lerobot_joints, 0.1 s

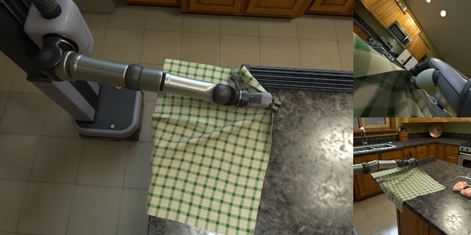R joints 95 9 14 13 16 3 -26, 837 -240 974, 74 -5 -67, 66 -14 74, 0, tips 14 41 101, 17 49 105, 5 46 104, -11 42 102. Torso joints 660. Camera 519 -581 1767, -2 32 -95, 100 7 0
{"j1.pos": 95.1, "j2.pos": 8.8, "j3.pos": 14.2, "j4.pos": 12.9, "j5.pos": 15.6, "j6.pos": 3.0, "j7.pos": -26.4, "grip.pos": 0, "thumb_x.pos": 13.6, "thumb_y.pos": 40.9, "thumb_z.pos": 101.2, "index_x.pos": 17.4, "index_y.pos": 48.9, "index_z.pos": 105.4, "middle_x.pos": 5.2, "middle_y.pos": 46.4, "middle_z.pos": 104.3, "ring_x.pos": -10.6, "ring_y.pos": 41.8, "ring_z.pos": 102.2, "t1.pos": 660.5}

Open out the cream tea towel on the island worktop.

{"j1.pos": 94.9, "j2.pos": 8.7, "j3.pos": 14.2, "j4.pos": 12.6, "j5.pos": 15.7, "j6.pos": 2.9, "j7.pos": -26.4, "grip.pos": 0, "thumb_x.pos": 18.1, "thumb_y.pos": 69.5, "thumb_z.pos": 81.0, "index_x.pos": 16.5, "index_y.pos": 24.0, "index_z.pos": 92.4, "middle_x.pos": 4.4, "middle_y.pos": 36.3, "middle_z.pos": 99.2, "ring_x.pos": -10.6, "ring_y.pos": 41.7, "ring_z.pos": 102.2, "t1.pos": 660.5}
